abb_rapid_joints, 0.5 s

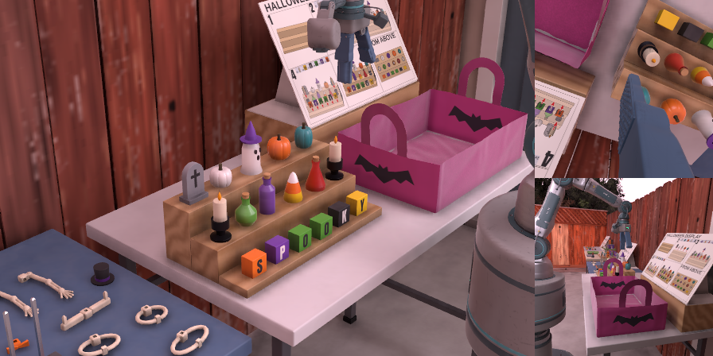R joints 5 15 100 0 65 -7, 531 -40 294, 0 0 -100, -4 100 0, 90. Torso joints 99. Base. Camera -345 1408 861, 54 -72 -43, -80 -60 -1
MoveAbsJ [4.6,15.1,100.0,0.2,64.8,-7.0], vmax, fine, tool0;
g_MoveTo 90.0;
Set_torso [98.7];
Set_base [0.0,0.0,0.0];

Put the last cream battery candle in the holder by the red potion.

MoveAbsJ [5.4,15.2,99.2,0.2,65.5,-7.3], vmax, fine, tool0;
Set_base [-0.2,0.0,0.0];
